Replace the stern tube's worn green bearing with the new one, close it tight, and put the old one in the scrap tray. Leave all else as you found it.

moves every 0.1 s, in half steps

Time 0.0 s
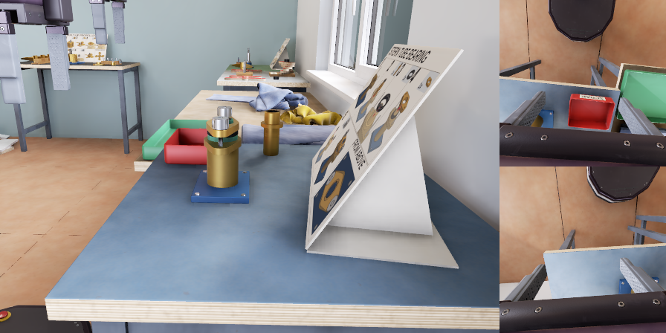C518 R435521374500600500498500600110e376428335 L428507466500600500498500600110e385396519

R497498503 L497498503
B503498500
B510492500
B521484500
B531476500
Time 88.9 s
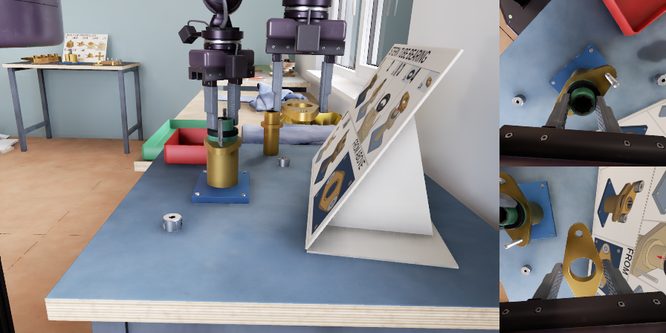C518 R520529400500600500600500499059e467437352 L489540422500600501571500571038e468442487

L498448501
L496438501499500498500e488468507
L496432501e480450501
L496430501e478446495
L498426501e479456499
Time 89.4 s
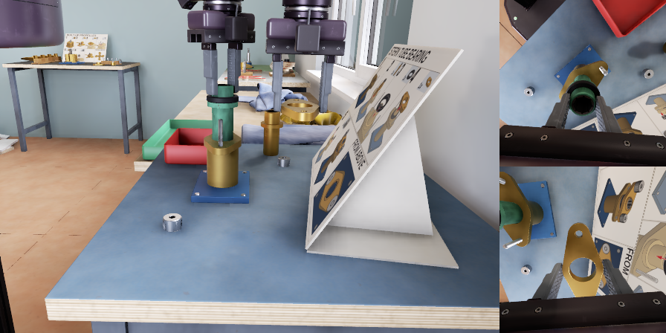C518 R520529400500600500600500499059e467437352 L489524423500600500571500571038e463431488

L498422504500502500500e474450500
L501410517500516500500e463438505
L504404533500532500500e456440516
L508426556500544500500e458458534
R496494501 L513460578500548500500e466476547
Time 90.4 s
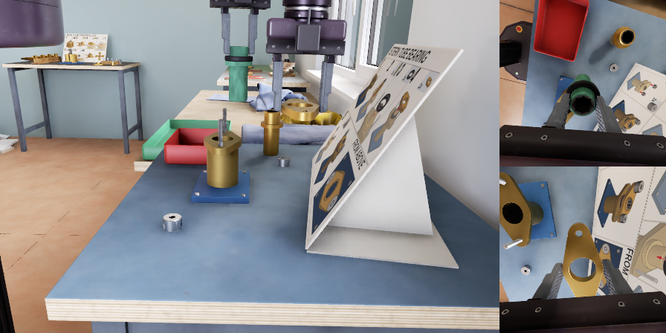C518 R520529400500600500600500499059e467437352 L495510452500600500598500518038e449419509

L508580563500536500500e518556540
L508586553500534500500e523572541
L507590546500534500500e524576532
L504584533502532499500e521566519
L501572520502528499500e517558512
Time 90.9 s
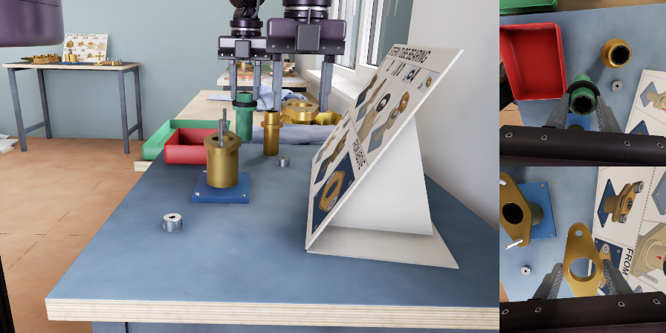C518 R520529401500600500600500499059e467437352 L498535467500600500599500484038e453436519

L499550508500516500500
L496532501500506500500
L496518498
R496496498 L497510497
L499502498
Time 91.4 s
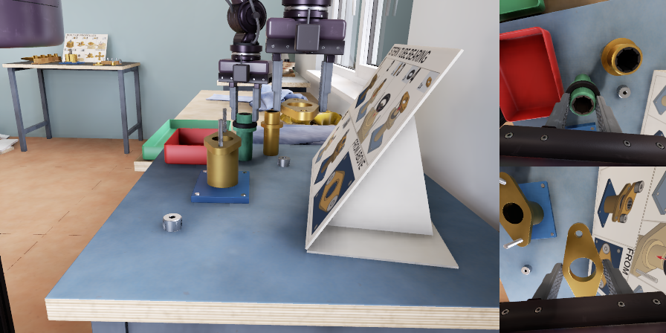C518 R520529400500600500600500499059e467437351 L499547469500600500596500474038e455443519

L497498500
hold
hold
L497500500500500500514
hold
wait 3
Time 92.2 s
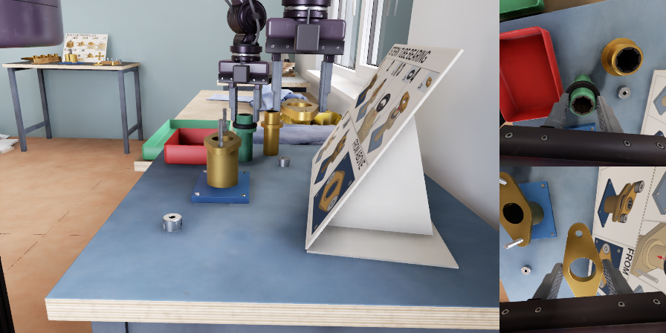C518 R520529400500600500600500499059e467437352 L499548469500600500597500474048e455443520

hold
L496492498
L496478498
L500468500500490500500
L503464503500474500500
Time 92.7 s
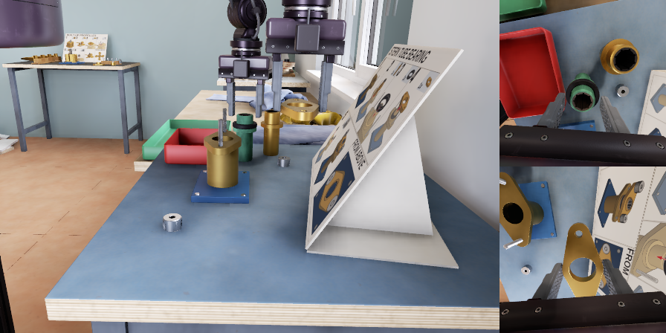C518 R520529401500600500600500499059e467437352 L499544469500600500597500477052e454442520

L510466510500452500506
L522472518500426500500
L533480527500410500500e503506500
L538486533500404500500e508508494
L541494534500404500500
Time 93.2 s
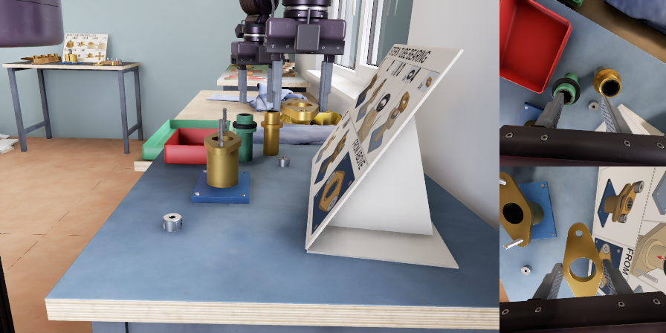C518 R520529401500600500600500499059e467437352 L505538475500600500593500537056e453443522

L540502532500406500500
L532506526500412500500
L520510517500424500500
L510510510502444499500e511514491
L504508505502466499500e510506490
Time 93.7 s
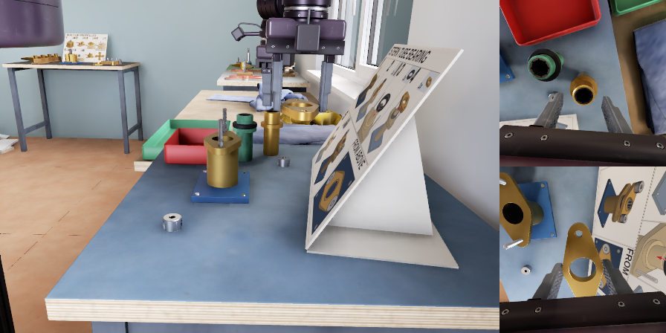C518 R520529401500600500600500499059e467437352 L514540482500600499537501593058e455448522

L500504500500484500500
L497502500500494500500
hold
hold
hold
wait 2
